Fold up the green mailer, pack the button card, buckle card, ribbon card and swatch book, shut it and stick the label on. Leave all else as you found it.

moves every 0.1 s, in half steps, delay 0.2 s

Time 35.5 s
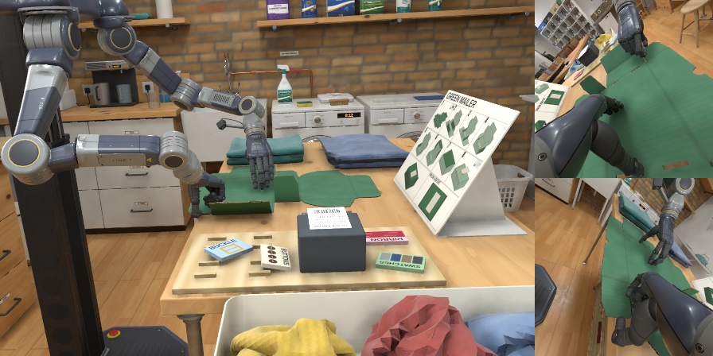C516 R453608543504600505543494590025t516518606i517573607m506543574r490540566l479539560e370556496 L485603598501600496487504599096t514515622i521394624m504394625r487393622l472396602e426544675

R502502512i500502501
R502496512i500502501
R503488514t502504499
R503480514
R503474516t503505498i500499500
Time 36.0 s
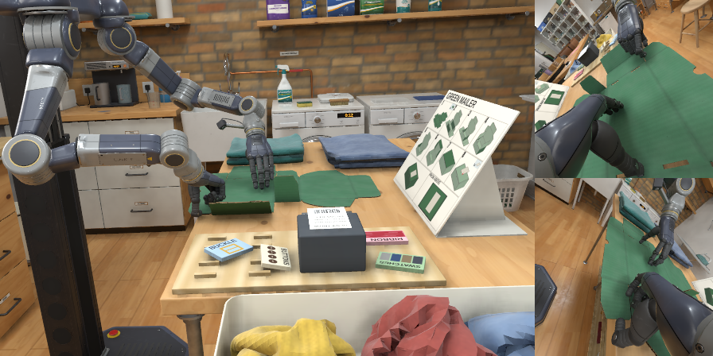C516 R453607543503600505542494590027t515517608i516575608m506543574r490540566l479539560e370556496 L485603598501600496487504599096t515515621i521394624m504394625r487393622l472396602e426544675

R503472518t503506497i500499499
R503470524
R502470528t503507497 Lm499502501
R502474532
R504476520502500500500t499499500
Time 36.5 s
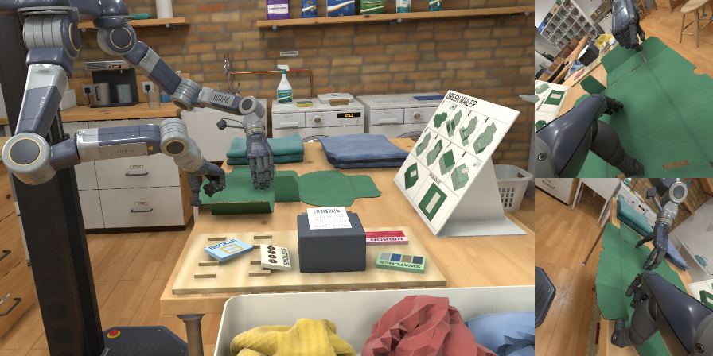C516 R453600546504600506542493591024t517520606i516574607m506543574r490540566l479539560e371555495 L485603598502600496487504599096t515515621i521394624m504394626r487393622l472396602e426544675

R503482514509500496500t498497501
R500488512519500492500
R500490512522500489500 Lm499503502
R502490512522500489500
R502486518526500489500
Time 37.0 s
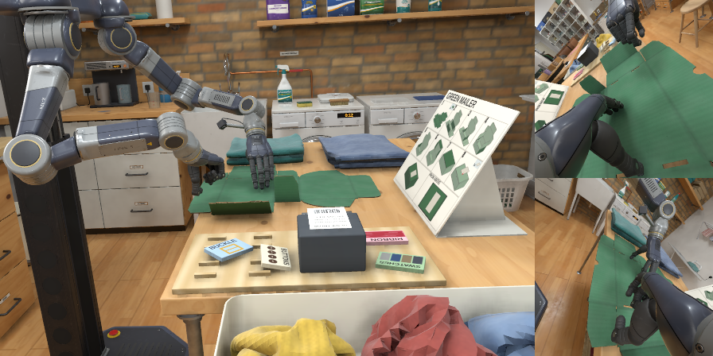C516 R454594552508598515541483589024t517520606i516574607m506543574r490540566l479539560e371556496 L485604598501600497487503599096t515514621i521394624m504393625r487393622l472396602e426544675

R501484524528500488500
R504492532519500492500e489502506 Lm499504502
R505500536509500496500e506494487
R504508540502500500500e513498491
R504512542495500503500 Lm500504501
